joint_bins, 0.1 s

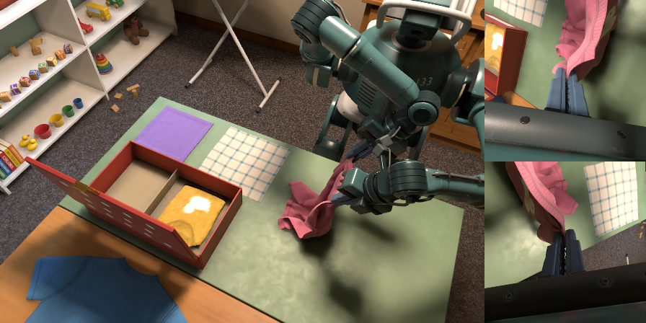R joints 140 1 -113 104 -55 94 87, 347 -47 205, 16 -50 -85, -11 -87 49, 4. L joints 89 12 -65 72 104 -92 -115, 488 -49 204, -14 -49 -86, -6 87 -49, 3. Torso joints 284. Base. Camera 993 -67 946, -56 -25 -79, -40 92 -1

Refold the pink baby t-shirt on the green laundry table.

125 123 127 126 127 122 131 14 126 133 125 132 127 128 127 0 127 128 128 128
